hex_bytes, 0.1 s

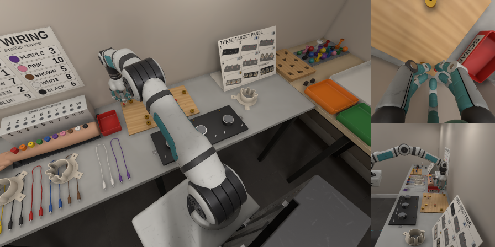R -334 728 712, 1 100 0, -100 1 1, 25, tips 0 -21 147, 20 -6 147, 12 17 147, -12 17 146, -20 -6 146. Base. Head -37 54. Camera 816, 0 81 59, 100 0 0

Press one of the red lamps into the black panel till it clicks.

7F08498487FF8047D9D67800800800800800800800800800800800800800800800800800800800800
